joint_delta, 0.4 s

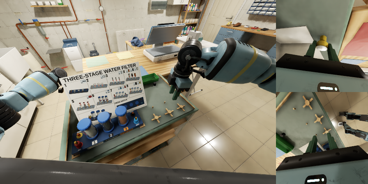R joints 113 36 -88 101 -85 94 149, 479 -156 1058, 0 0 -100, -99 -12 0, 34. L joints 88 47 -75 50 110 -79 91, 587 396 900, 4 -50 -87, 100 9 0, 37. Torso joints 471. Base. Head 3 45. Camera 151 4 1393, 71 4 -71, 5 -100 0

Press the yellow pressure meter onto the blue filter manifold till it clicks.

L506506502510498495508490 B500500500
